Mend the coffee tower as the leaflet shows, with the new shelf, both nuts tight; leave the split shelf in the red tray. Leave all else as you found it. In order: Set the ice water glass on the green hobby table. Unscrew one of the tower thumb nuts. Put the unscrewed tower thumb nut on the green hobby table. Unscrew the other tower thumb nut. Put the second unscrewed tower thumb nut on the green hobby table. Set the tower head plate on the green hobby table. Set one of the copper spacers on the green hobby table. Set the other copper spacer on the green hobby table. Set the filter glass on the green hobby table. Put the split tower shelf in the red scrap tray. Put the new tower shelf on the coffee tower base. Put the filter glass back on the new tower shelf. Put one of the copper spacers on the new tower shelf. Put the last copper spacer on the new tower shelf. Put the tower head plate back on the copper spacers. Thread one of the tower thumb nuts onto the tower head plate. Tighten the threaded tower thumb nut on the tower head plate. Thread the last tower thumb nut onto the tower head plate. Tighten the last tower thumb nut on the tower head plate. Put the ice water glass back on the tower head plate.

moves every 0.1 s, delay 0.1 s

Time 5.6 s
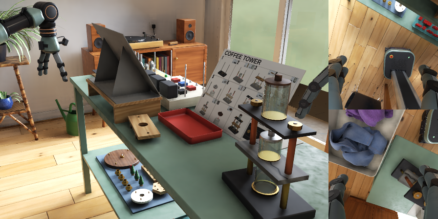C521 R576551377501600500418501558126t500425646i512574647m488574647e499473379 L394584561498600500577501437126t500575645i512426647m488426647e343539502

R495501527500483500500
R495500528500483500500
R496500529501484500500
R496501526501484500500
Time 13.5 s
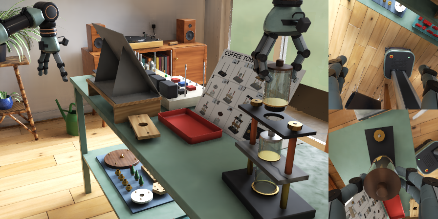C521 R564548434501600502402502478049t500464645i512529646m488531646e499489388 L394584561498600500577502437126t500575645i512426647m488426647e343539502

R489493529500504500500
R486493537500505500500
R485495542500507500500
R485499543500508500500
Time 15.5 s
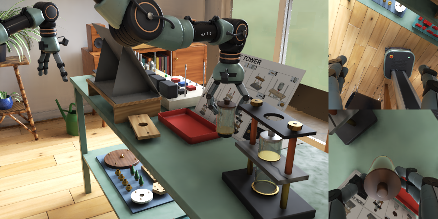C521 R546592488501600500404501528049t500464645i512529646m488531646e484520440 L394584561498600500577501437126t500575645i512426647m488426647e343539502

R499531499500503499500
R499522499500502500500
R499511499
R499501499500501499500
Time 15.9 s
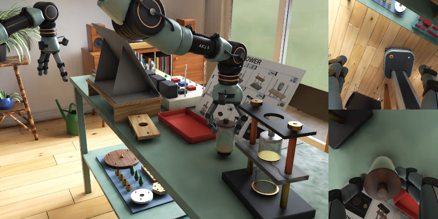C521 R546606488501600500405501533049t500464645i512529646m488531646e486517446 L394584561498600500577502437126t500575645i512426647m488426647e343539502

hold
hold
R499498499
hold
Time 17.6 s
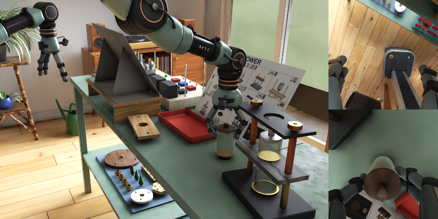C521 R547609488502600500406502533050t500463645i512529646m488531646e487515449 L394584561498600500577501437126t500575645i512426647m488426647e343539502

Rt500497500i500503500m500503500
Rt500497500i500504500m500504500
Rt500488500i500515500m500513500
Rt500486500i500519500m500517500
R499498499t500490500
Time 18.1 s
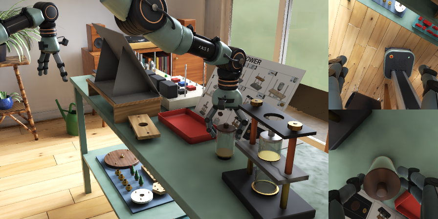C521 R547609488502600500406502533062t500458645i512535646m488537646e486516449 L394584561498600500577501437126t500575645i512426647m488426647e343539502

Rt500496500
R500498499i500503500
R500498499
hold
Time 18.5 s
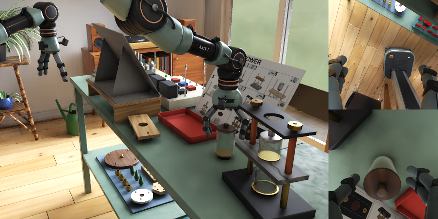C521 R547609488502600500406502533085t500448645i512550646m488550646e487515449 L394584561498600500577501437126t500575645i512426647m488426647e343539502

hold
hold
R499489499500502500500
R499479499500504500500
R498468499500506500500
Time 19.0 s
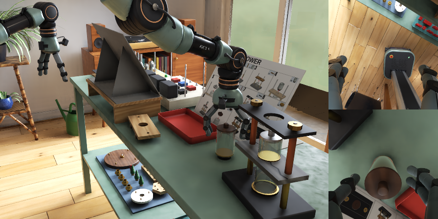C521 R547607488502600500406502534086t500448645i512551647m488550646e486516448 L394584561498600500577501437126t500575645i512426647m488426647e343539502

R496461498500508500500
R497460495500511500500
R498466492500513501500
R499469490500515501500
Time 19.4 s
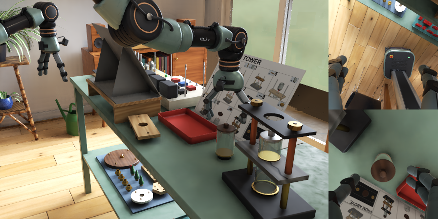C521 R547593487502600500411502545086t500448645i512551647m488550646e484521439 L394584561498600500577501437126t500575645i512426647m488426647e343539502

R499472490500515500500
R498478492500513500500
R497484494500510500500
R498491497
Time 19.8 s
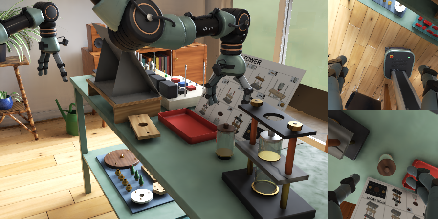C521 R547582483502600500422502563086t500448645i512551647m488550646e485521432 L394584561498600500577501437126t500575645i512426647m488426647e343539502

R499496499
hold
hold
hold
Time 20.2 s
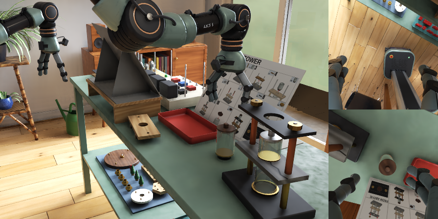C521 R547580483502600500425502566086t500448645i512551647m488550646e485521431 L394584561498600500577501437126t500575645i512426647m488426647e343539502

hold
R498499500
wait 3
R499495499500504500500t500501500i500499500
R500491497500509500500t500502500m500499500
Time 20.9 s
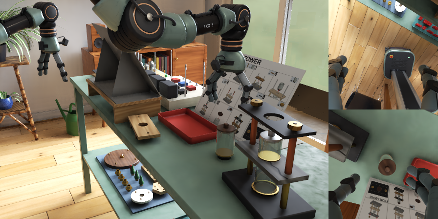C521 R547580483502600500425502566086t500448645i512551647m488550646e485521431 L394584561498600500577501437126t500575645i512426647m488426647e343539502

R500486496500513500500t500506500i500497500m500496500
R500483495501516500500t500503500i500497500
R500481495501518500500t500505500i500495500m500495500
R501481493500519501500t500500501i500497500m500498500
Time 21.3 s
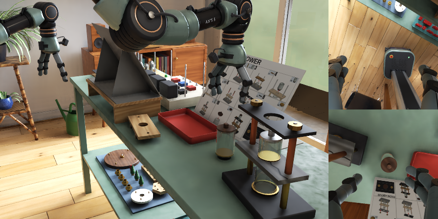C521 R548574481502600500440501580079t500452645i512548646m488547646e486520429 L394584561498600500577501437126t500575645i512426647m488426647e343539502

R500481495500519501500t500501500i500497500m500497500
R501480496500519500500t500507500i500493500m500492500
R501482494500518500500t500499500i500499500m500499500
R502484492500518500500t500505500i500494500m500494500
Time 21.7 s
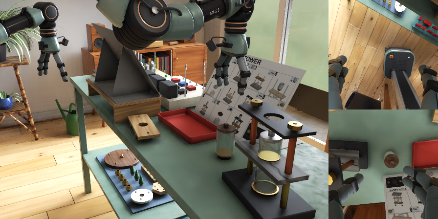C521 R549567479501600499464501593069t500456646i512543646m488542646e488518426 L394584561498600500577501437126t500575645i512426647m488426647e343539502

R504491488500518500500t500499500i500501500m500502500
R505497485500518500500i500499500m500500501
R506500483500519500500t500500499i500501500m500501500
R505499483500519500500t500501500i500499500m500499500
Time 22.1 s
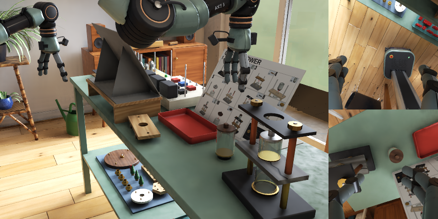C521 R551564474501600499490501599069t500456646i512542647m488542647e490516422 L394584561498600500577501437126t500575645i512426647m488426647e343539502

R505499484500518500500t500505500i500497500m500496500
R505499485500518500500t500501500i500499500m500499500
R505498485500518500500t500506500i500496500m500496500
R505498484500518500500t500501500i500499500m500499500
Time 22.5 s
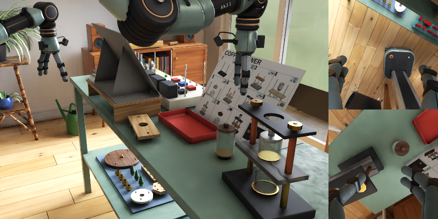C521 R555564467500600499517501598064t500459645i512540647m488540647e492514417 L394584561498600500577501437126t500575645i512426647m488426647e343539502

R505499483500518500500
R505499483500518499500i500499500
R505498483500519499500
R505498484500518500500t500501500m500499500
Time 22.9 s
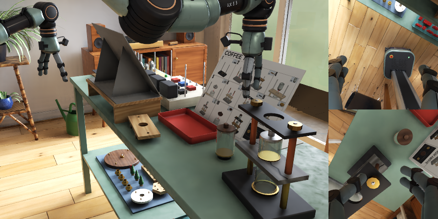C521 R558564460501600499543501590061t500460645i512539647m488539647e493512411 L394584561498600500577501437126t500575645i512426647m488426647e343539502

R505499484500518500500t500505500i500497500m500497500
R506499485500518500500t500501500i500499500m500499500
R504498487500515500500t500505500i500496500m500496500
R502498490500511500500t500499500i500499500m500500499
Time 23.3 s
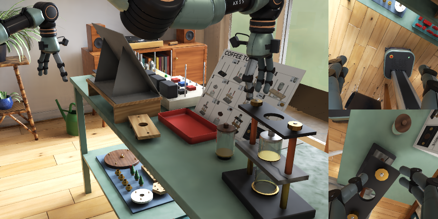C521 R561564453500600499565501576057t500463645i512537647m488537647e494509407 L394584561498600500577501437126t500575645i512426647m488426647e343539502

R500499495i500501500m500500499
Ri500501500m500501500
hold
hold
R498499500500520500500
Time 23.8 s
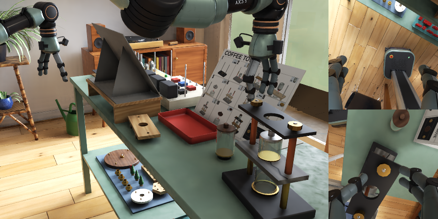C521 R562564451500600499570501571058t500462645i512537647m488537646e495508405 L394584561498600500577501437126t500575645i512426647m488426647e343539502

R498499500500541500500
R498500501500550500500
R498500501500550500500
R498500501500549500500
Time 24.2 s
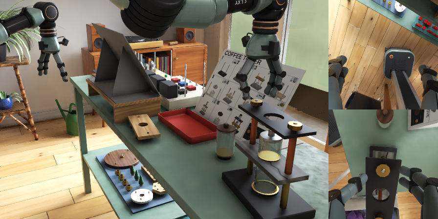C521 R561564451499600499595501532058t500462645i512537647m488537647e495508406 L394584561498600500577502437126t500575645i512426647m488426647e343539502

R499500501500549500500
R499500500500550500500
R498500500500549500500
R498500500500549500500
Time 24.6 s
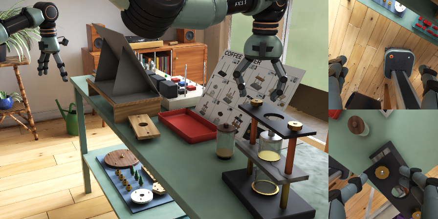C521 R561565451498600500592502461058t500462645i512537647m488537647e495508407 L394584561498600500577501437126t500575645i512426647m488426647e343539502

R498500501499549500500
R498500501499549500500
R499501500500550500500
R499501500500549499500
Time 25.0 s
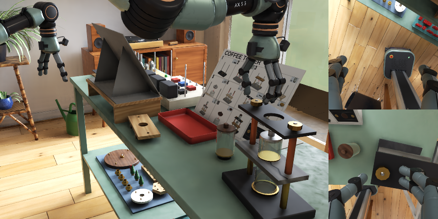C521 R560566451498600500544501410058t500462645i512537647m488537647e495509408 L394584561498600500577502437126t500575645i512426647m488426647e343539502

R499500500500549500500
R498500500500550500500
R498500500500546500500
R498500500500530500500
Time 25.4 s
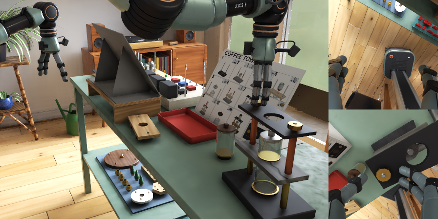C521 R559566452499600502474501403058t500462645i512537647m488537647e495509408 L394584561498600500577502437126t500575645i512426647m488426647e343539502

R498499500500512500500
hold
hold
R498501500t500503500i500496500m500496500
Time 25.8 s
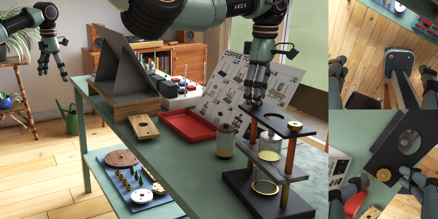C521 R559567452499600502449501414058t500462645i512537647m488537647e495509408 L394584561498600500577501437126t500575645i512426647m488426647e343539502

R497504500t500505500m500497500
R497506500t500503500i500497500m500497500
R497505499t500504500i500497500m500497500
R498502499t500512497i500490498m500490498
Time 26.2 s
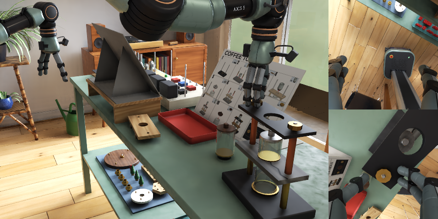C521 R559569452499600502449501414051t500466646i512534647m488534647e494510408 L394584561498600500577501437126t500575645i512426647m488426647e343539502

Rt500503500i500498500m500498500
Rt500510498i500492499m500492499
Rt500501501i500498501m500498501
Rt500503501i500496501m500496501
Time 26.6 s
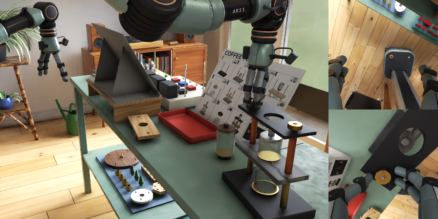C521 R558570452499600502449501414039t500473645i512528646m488529646e494510408 L394584561498600500577502437126t500575645i512426647m488426647e343539502

Rt500502502i500496501m500497501
Rt500503501i500495500m500495500
Rt500505500i500494500m500495500
Rt500503500i500494500m500495500
